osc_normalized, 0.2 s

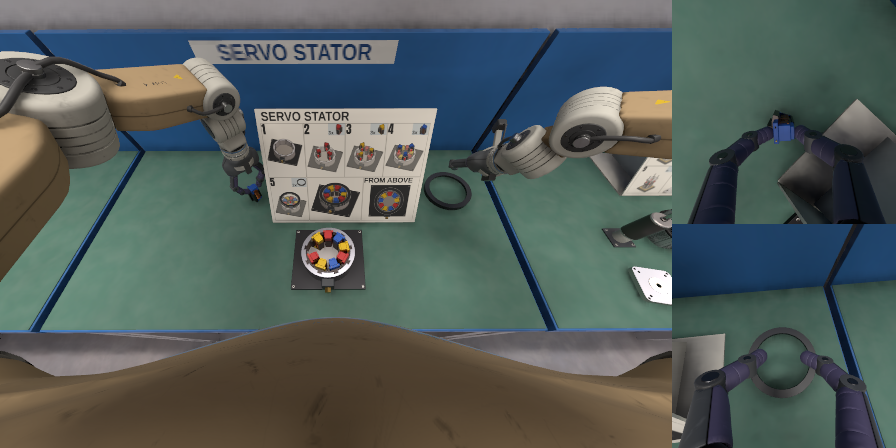R 524 -358 123, 61 -9 -79, -15 -99 0, 38, tips 0 -28 146, 0 27 147. L 514 248 56, 9 8 -99, 67 -74 0, 22, tips 0 19 146, 0 -19 147. Base. Head 0 60. Camera 87 -1 580, 50 0 -87, 0 -100 0

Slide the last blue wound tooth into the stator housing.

[0.000, 0.000, 0.000, 0.000, 0.000, 0.000, 0.40, 0.000, 0.000, 0.000, 0.000, 0.000, 0.000, 0.000, 0.000, 0.000, 0.000, 0.000, 0.000, 0.95, 0.000, -0.118, -0.064, 0.000, 0.203, -0.108, 0.000, 0.000, 0.000, 0.000, 0.000]
